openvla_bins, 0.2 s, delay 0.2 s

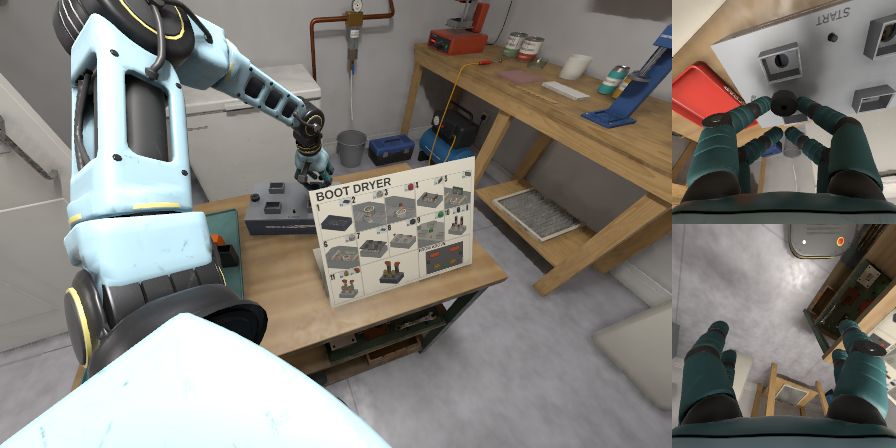R 414 199 208, 0 67 75, -74 -50 45, 112, tips 19 -66 131, 19 66 131, -19 66 131, -19 -66 131. L -57 -123 713, 5 46 89, -98 -17 14, 22, tips 19 19 131, 19 -19 131, -19 -9 128, -19 9 128. Base. Head 42 48. Camera 602, 0 -67 -75

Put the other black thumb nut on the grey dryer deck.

128 128 128 128 128 128 255 128 128 128 128 128 128 128 128 128 128 128 128 140 130 139 128 111 108 18 128 128 128 128 128 128 128 128 128 128 128 128 128 128 128 128 128
